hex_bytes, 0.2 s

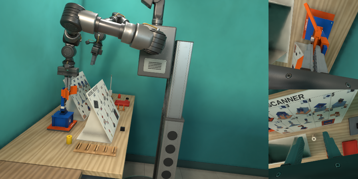R -292 185 1523, -21 98 0, 3 0 100, 42. L -361 299 1166, -1 100 0, -100 -1 4, 4. Base. Camera 546, 2 23 97, 99 -10 0

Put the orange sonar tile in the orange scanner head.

8008008008008008009E58007F48057E580081DD3E800800800
